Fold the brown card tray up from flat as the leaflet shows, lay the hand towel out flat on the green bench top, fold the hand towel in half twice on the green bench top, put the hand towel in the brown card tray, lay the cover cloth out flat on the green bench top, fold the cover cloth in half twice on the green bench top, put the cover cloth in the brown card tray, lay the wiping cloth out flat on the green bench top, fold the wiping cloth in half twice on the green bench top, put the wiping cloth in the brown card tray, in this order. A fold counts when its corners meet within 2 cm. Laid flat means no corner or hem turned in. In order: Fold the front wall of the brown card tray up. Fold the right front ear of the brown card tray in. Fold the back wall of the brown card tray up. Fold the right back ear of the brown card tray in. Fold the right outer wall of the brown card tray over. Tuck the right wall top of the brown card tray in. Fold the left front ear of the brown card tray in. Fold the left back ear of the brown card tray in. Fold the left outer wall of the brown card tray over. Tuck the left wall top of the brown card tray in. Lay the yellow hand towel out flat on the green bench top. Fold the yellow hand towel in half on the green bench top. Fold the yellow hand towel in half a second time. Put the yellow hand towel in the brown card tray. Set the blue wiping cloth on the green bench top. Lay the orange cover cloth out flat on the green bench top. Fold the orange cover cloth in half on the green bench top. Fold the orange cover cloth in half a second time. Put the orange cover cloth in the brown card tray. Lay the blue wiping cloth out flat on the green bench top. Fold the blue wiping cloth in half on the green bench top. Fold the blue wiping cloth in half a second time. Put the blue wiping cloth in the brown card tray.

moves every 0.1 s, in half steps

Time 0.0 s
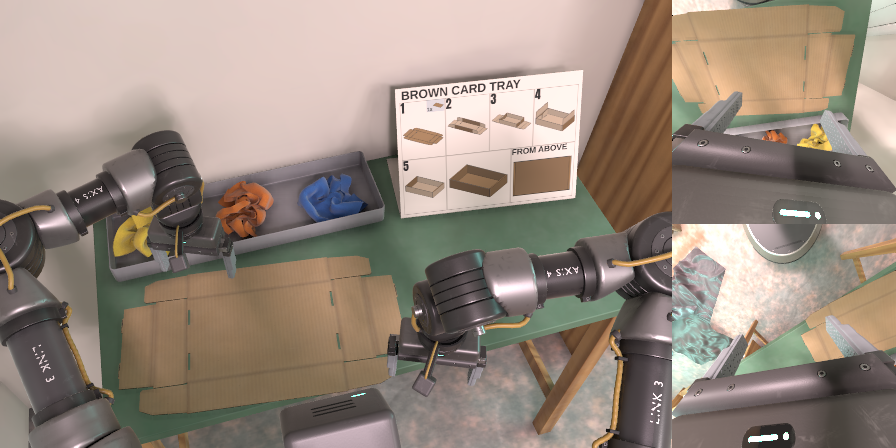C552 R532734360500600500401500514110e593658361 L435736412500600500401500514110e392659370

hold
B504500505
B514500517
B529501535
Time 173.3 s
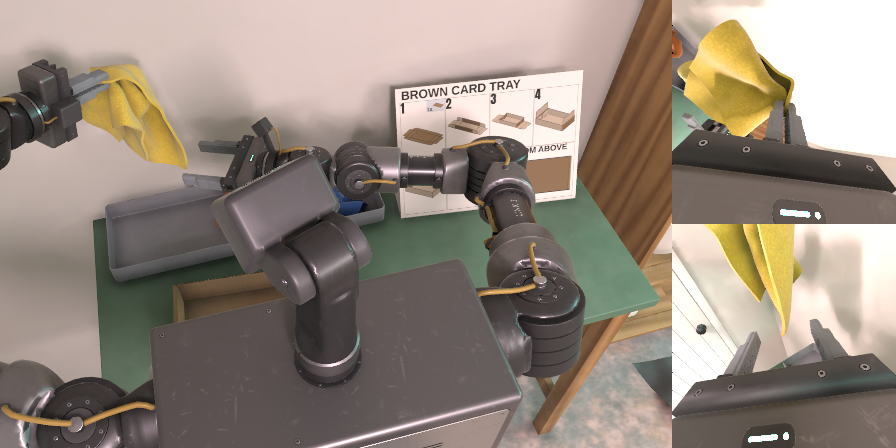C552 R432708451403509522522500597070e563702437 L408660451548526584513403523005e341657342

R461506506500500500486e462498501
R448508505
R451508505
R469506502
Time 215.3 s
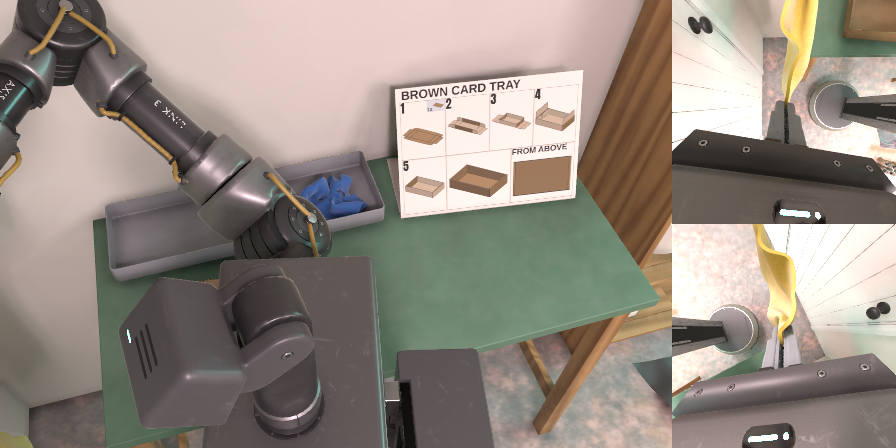C552 R378685333485589457401483499003e412618421 L380685286481589541598517508003e422615202

B495500502
L500500503 B484500499
B471500499
B459500499
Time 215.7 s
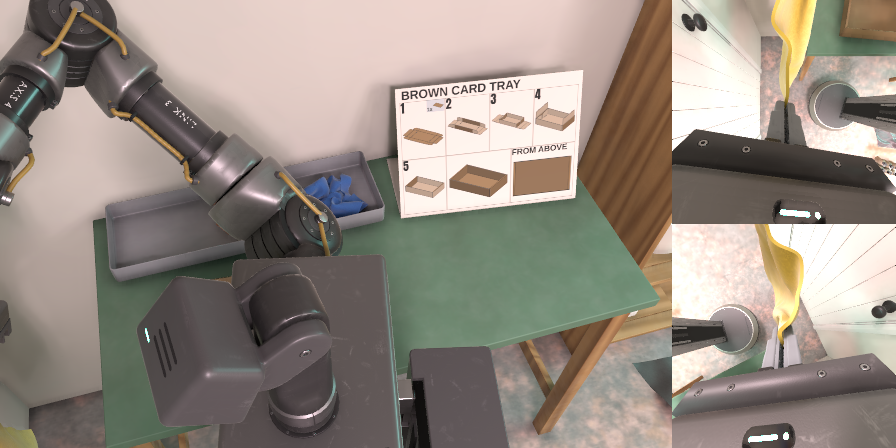C552 R384686333486589457401484499003e418618421 L386686287482589541598516508003e428615202

B450500500
B442500500
B435500500
B432500500
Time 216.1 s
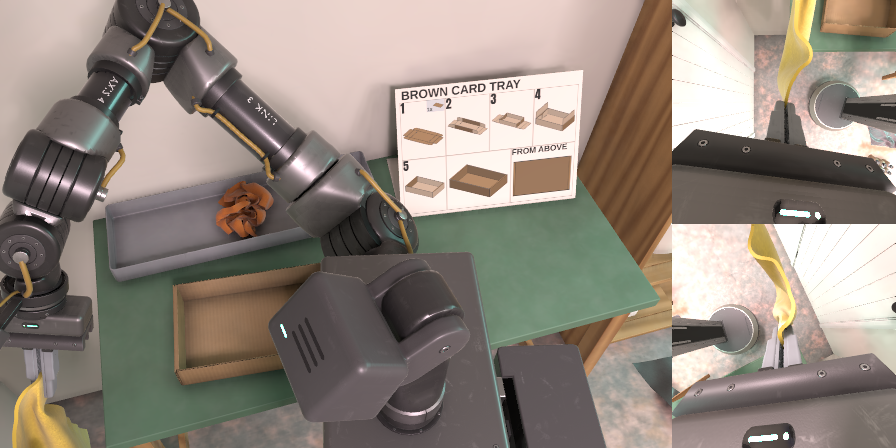C552 R410685334485589457401483499003e441618422 L412685288481589541598517508003e451615203

B432500500
B432500500
B437500500
B444500500
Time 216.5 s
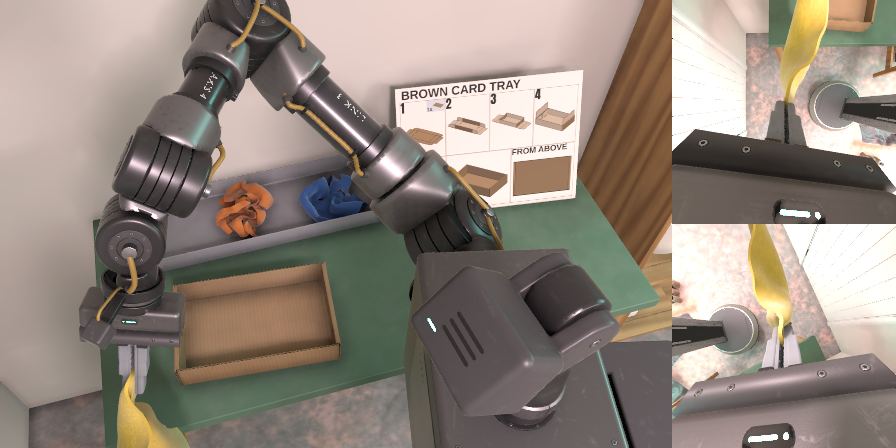C552 R438685335485589457401483499003e468618423 L439685288481589541598517508003e478615204

B454500500
B464500500
B476500500
hold
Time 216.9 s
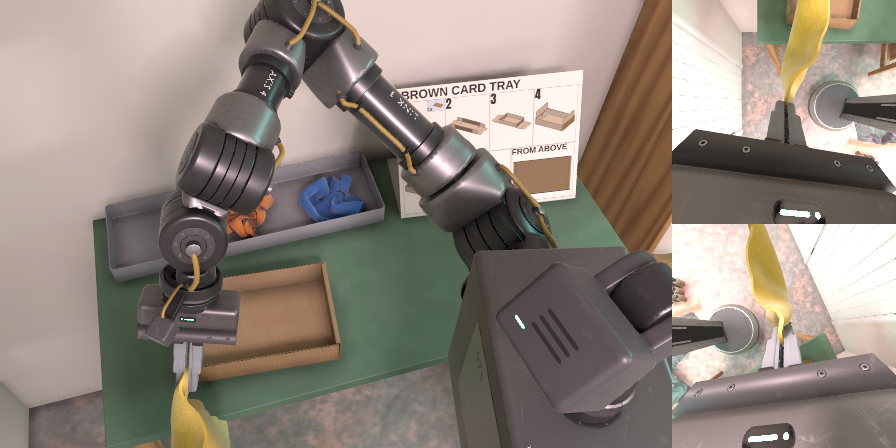C552 R451685335485589457402483500003e484618423 L453685289481589541598517508003e493615204

B497500497
B501500490
B500500481
B501500473
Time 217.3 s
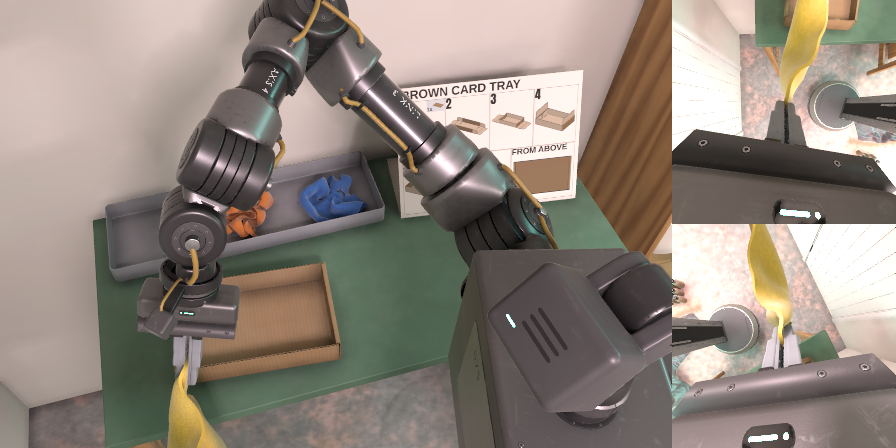C552 R450686339484589458401483503003e487618425 L450685292483589542599516505003e491615206

R506498505 L506496505 B500500465
B500500457
L500500503 B500500450
R499500502 B500500443
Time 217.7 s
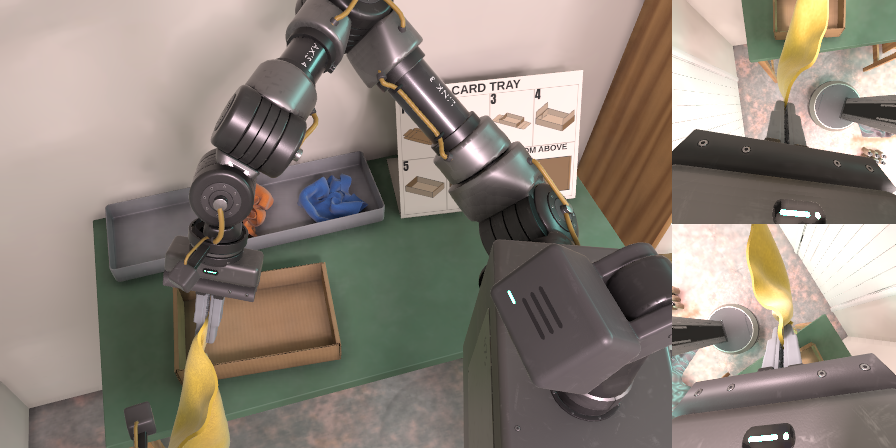C552 R455685354478589460403483515003e500618434 L449685308488589544598517493003e479615216

R499500502500502500500 L497502503500502500500 B500500437
L500500503 B500500431
B500500426
B500500421
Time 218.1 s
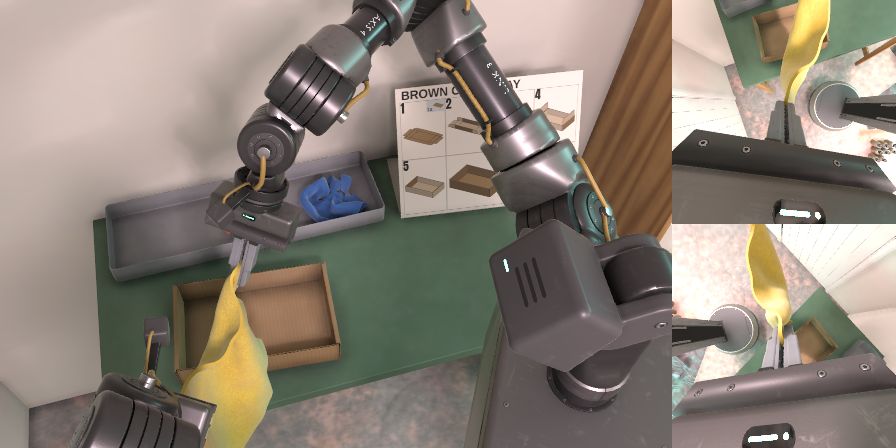C552 R464685377471589466408483535003e524618446 L449685333497589545595517473003e461615236

B500500419
R502500501 B500500416
R500500500 B500500413
B500500412
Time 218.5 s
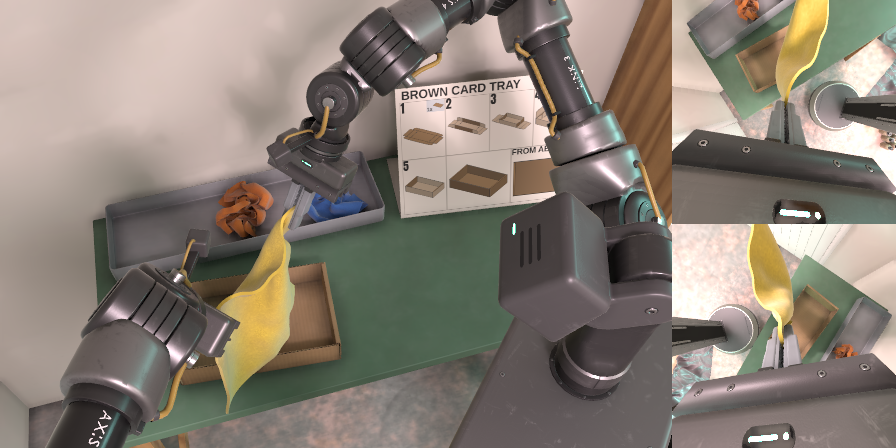C552 R482686400463589474419483556003e556618453 L457685362508589545585517451003e445615264

B500500412
L503498500 B500500411
B500500413
B500500414
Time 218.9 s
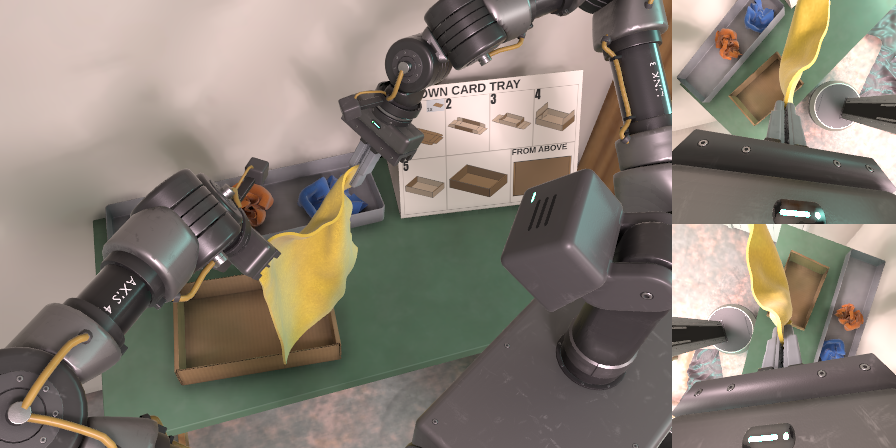C552 R503685418458589482433483572003e591618452 L470685386518589542572517433003e436615297

B500500417
B500500420
B500500423
B500500429
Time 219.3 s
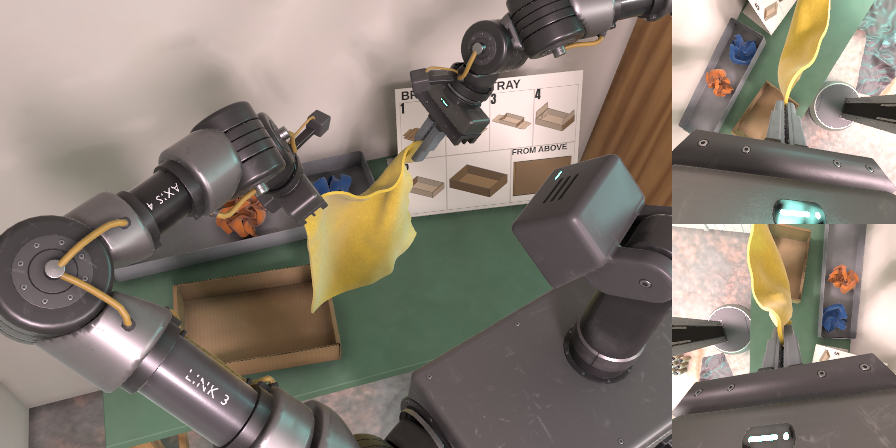C552 R530685432455589493453483587003e621618444 L490685409528589536553517417003e435615328

B500500435
B500500440
B500500447
B500500455
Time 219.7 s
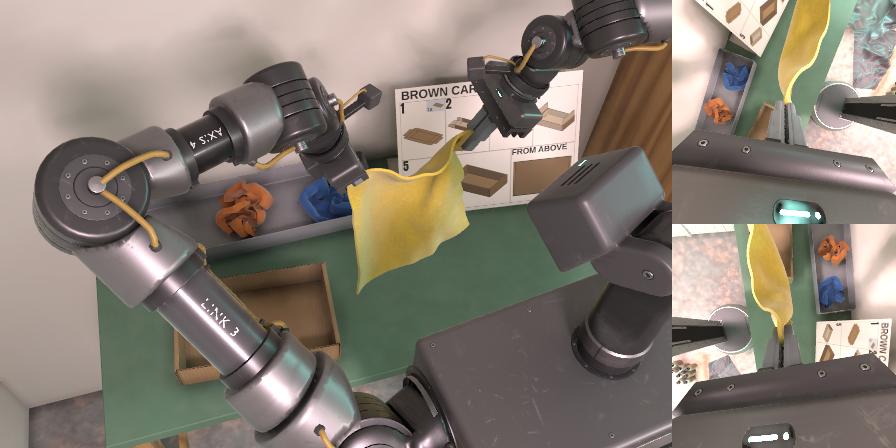C552 R550685437455589501468483593003e642618433 L507685421533589531539517409003e439615352

R497500497 L497500497 B500500462
B500500469
B500500477
R497498500 B500500486
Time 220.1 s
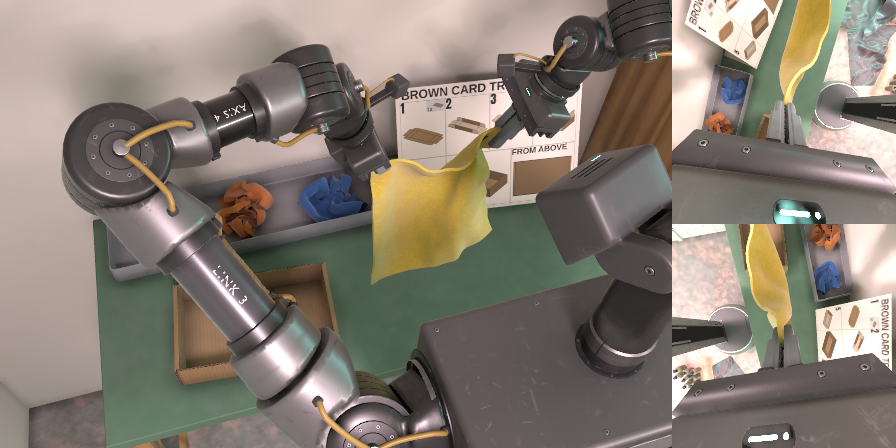C552 R560686438455589505476483596003e653618426 L515685425536589528531517406003e443615364

R497498500 L497500497
hold
hold
hold
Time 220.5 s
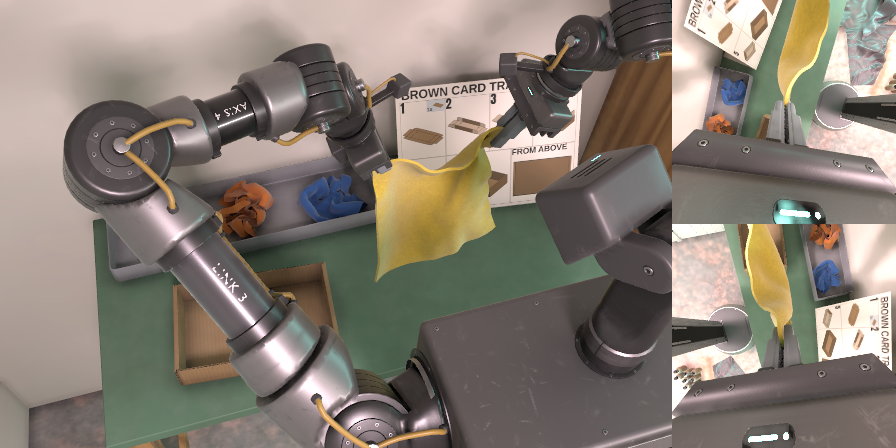C552 R560685438455589505476483596003e654618425 L515685425536589528531517406003e443615365

R500500500
hold
hold
hold
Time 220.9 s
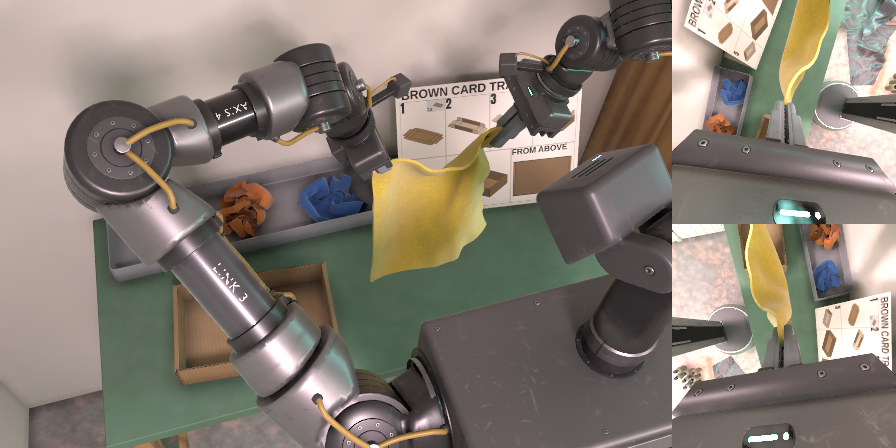C552 R560685438455589505476483596003e653618426 L515685426536589528531517406003e443615365

hold
hold
hold
hold
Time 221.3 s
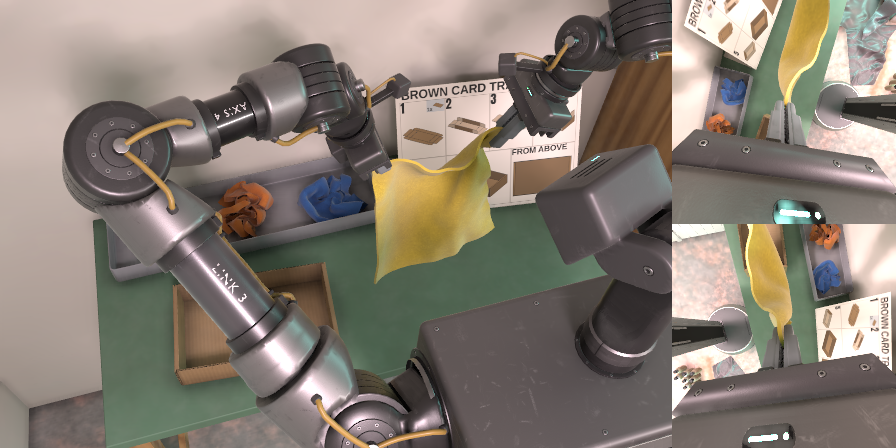C552 R560685438455589505476483596003e653618426 L515685425536589528531517406003e443615365

hold
hold
hold
hold
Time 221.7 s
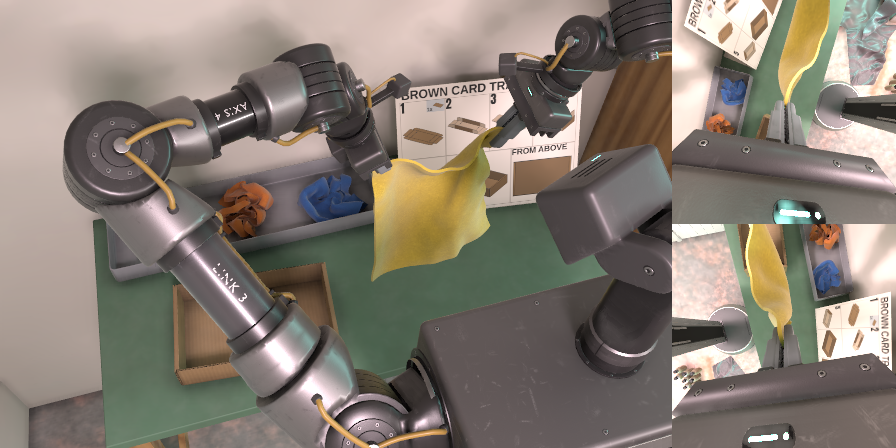C552 R560685438455589505476483596003e653618426 L515685425536589528531517406003e443615365

hold
hold
hold
hold
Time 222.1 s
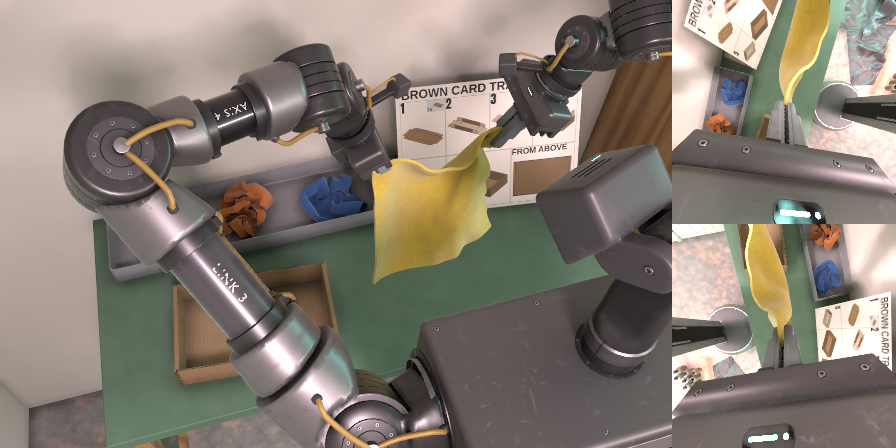C552 R560685438455589505476483596003e653618426 L515685425536589528531517406003e443615365

hold
hold
hold
hold
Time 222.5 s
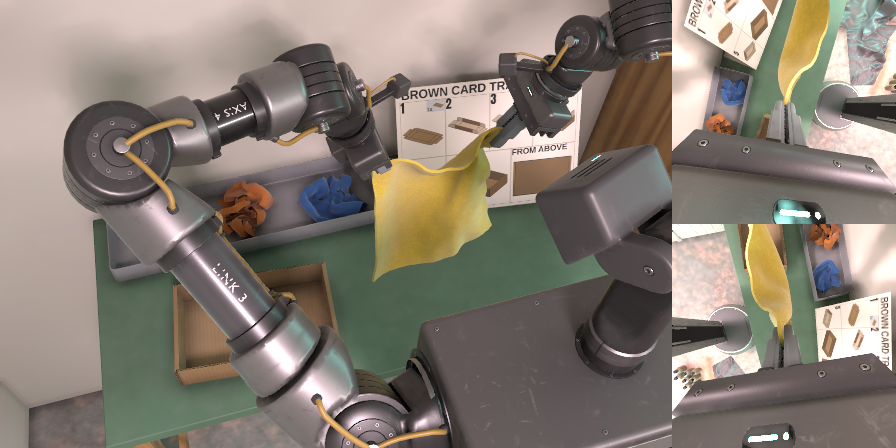C552 R560685438455589505476483596003e653618426 L515685425536589528531517406003e443615365

hold
R500502500 L500504500
R500514500e500516500 L500516500e500516500
R500532500e500534500 L500532500e500534500
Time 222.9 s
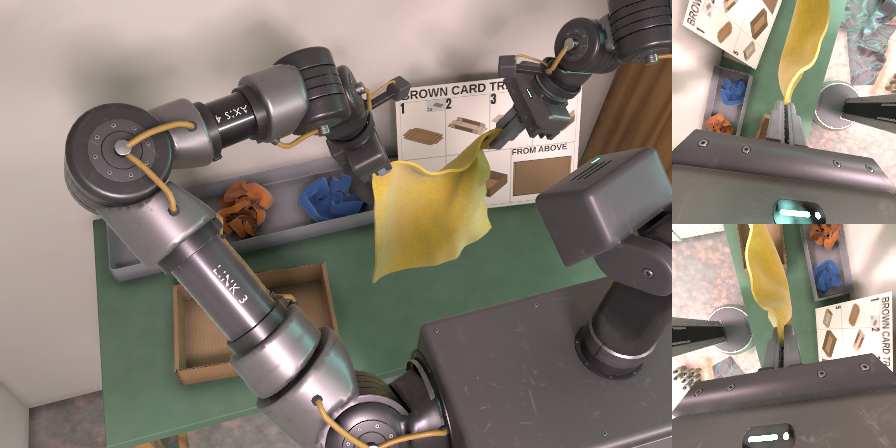C552 R560687438455589505476483596003e653619426 L515687425536589528531517406003e443616365

R500550500e500548500 L500548500e500548500
R500556500e500552503 L500554500e499552502
R500556500e500552503 L500556500e497552503
R500548500e500548503 L500548500e499548502
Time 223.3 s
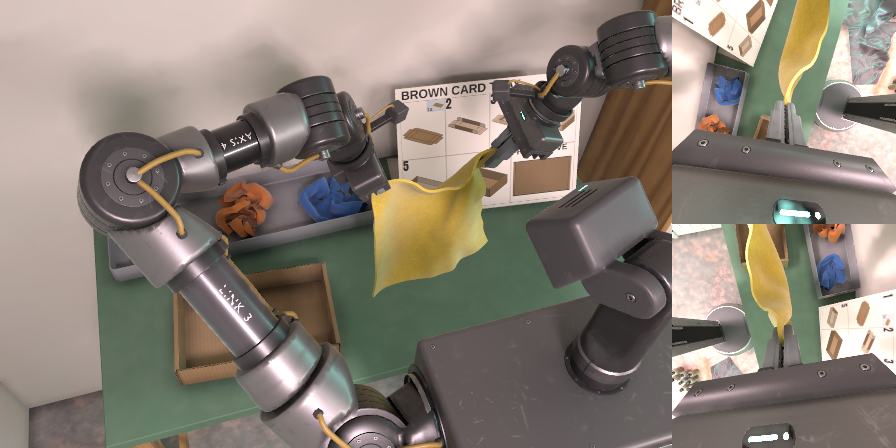C552 R560699438455589505476483596003e653629426 L515698426536589528531517406003e443626365

R500538500e501540498 L500538500e501540498
R501524498e500532494 L501524498e502532494
R501510498 L501510498
hold
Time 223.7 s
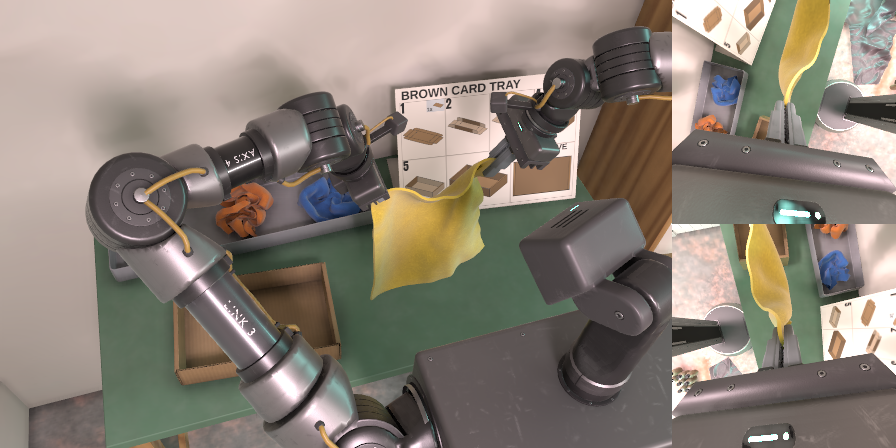C552 R560703438455589505476483596003e653636425 L515703426536589528531517406003e443633364

hold
hold
hold
hold
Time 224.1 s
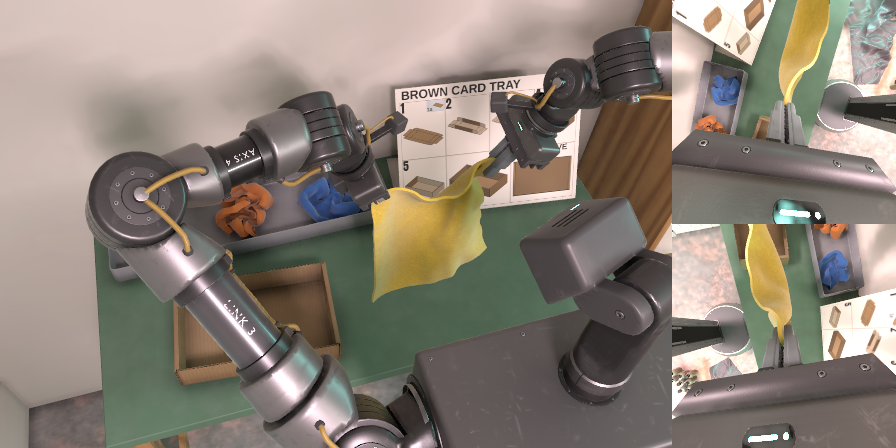C552 R560703438455589505476483596003e653636426 L515702426536589528531517406003e443633365

hold
hold
hold
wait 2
R504500483495500496500 L504500483496502502500
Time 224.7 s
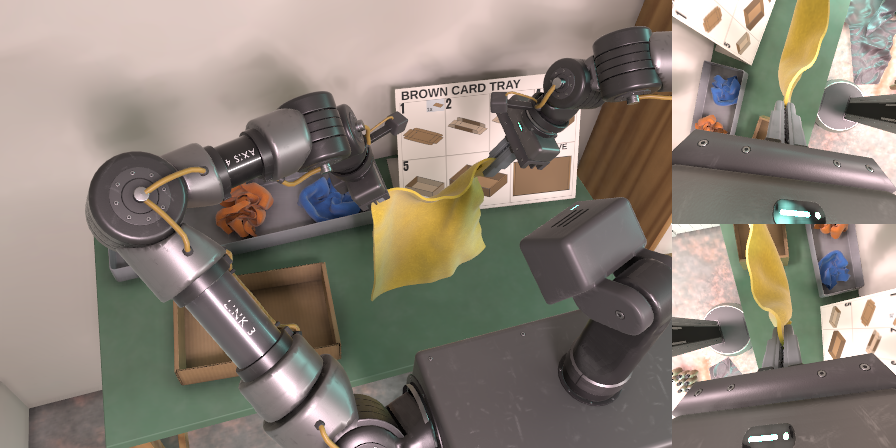C552 R560703438455589505476483596003e653636426 L515703425536589528531517406003e443633365

R512502465492500493500 L510500464489502504500
R516502451491500489500 L512502450486504504500
R520504446489500488500 L513504445485504505500
R520506443488498487500 L514508441483504504500
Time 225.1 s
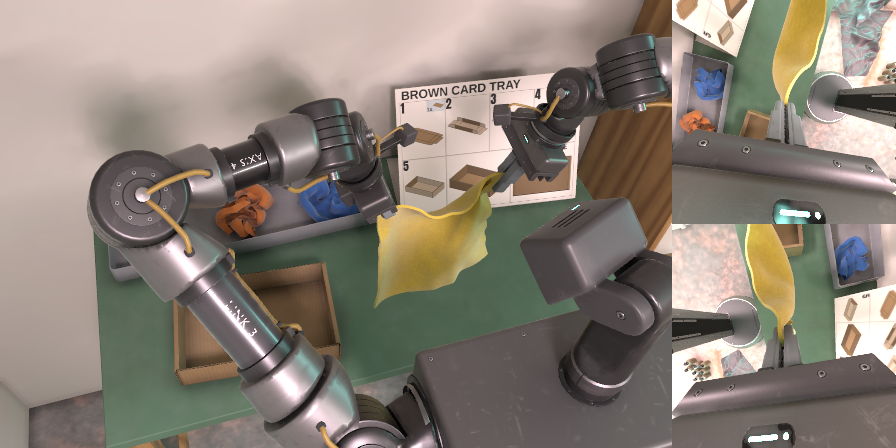C552 R563703430461592500475490596003e653634424 L517703417534592520529510405003e444631364

R518512439486498485500 L515512437480504504500
R520518435483498483500e485488495 L517520432478506504500e513490503
R522524429483498483500 L518526431476506506500
R523530427483496483500 L518534428476504506500
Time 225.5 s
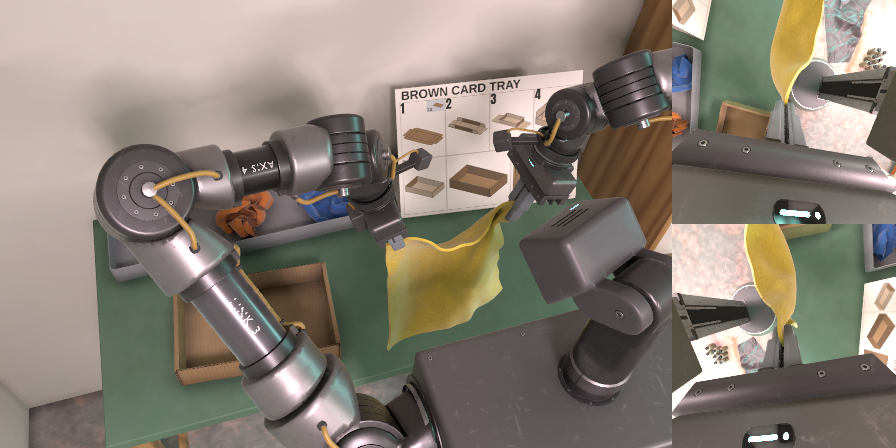C552 R567708415472595489474504596003e651632424 L521707402531595504526496403003e446629364

R522536429483496483500 L519540429478504507500
R522550432483498480500 L517556432479504506500
R521566436485498481500 L513570440479504506500
R518584449488498484500e455532530 L509586453482502503500e515536553
